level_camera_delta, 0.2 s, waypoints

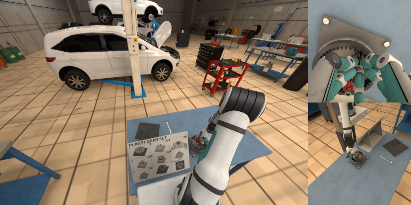R 415 791 463, 0 100 0, -34 0 -94, 16, tips 0 -17 146, 15 -5 145, 9 13 146, -10 12 145, -13 -5 145. Base. Camera 883, 0 63 78, 100 0 0

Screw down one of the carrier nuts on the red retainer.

R500498500500500500506t500498500i503499501m501503501r499503501l492498502 B500500500
